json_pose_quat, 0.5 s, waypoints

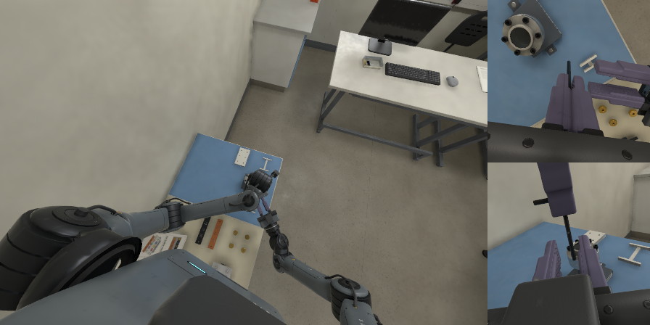R 323 -2 181, 61 79 0, 79 -61 0, 24. L 350 33 225, 0 0 -100, -61 -79 0, 4. Base. Camera 207 25 1012, 29 16 -94, 47 -88 0
{"right": {"position": [0.323, -0.002, 0.181], "rotation": [0.311, -0.636, -0.310, -0.634], "gripper": 0.024}, "left": {"position": [0.350, 0.033, 0.225], "rotation": [0.002, -0.947, 0.321, 0.000], "gripper": 0.004}, "base": [0.000, 0.000, 0.000]}

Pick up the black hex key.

{"right": {"position": [0.309, -0.019, 0.181], "rotation": [0.311, -0.636, -0.310, -0.635]}, "left": {"position": [0.400, 0.091, 0.220], "rotation": [0.000, -0.970, 0.242, 0.001], "gripper": 0.000}}
